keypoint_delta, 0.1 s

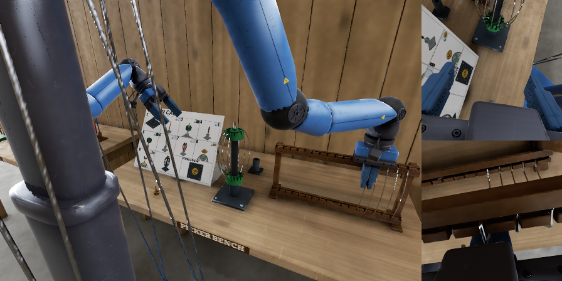R 455 404 584, 0 100 0, 89 0 -45, 6. L -151 252 813, 64 74 -21, -32 0 -95, 94. Base. Camera 1309, -1 40 92, 100 3 0

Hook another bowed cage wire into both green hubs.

R500489500505501498495501503 L500500500
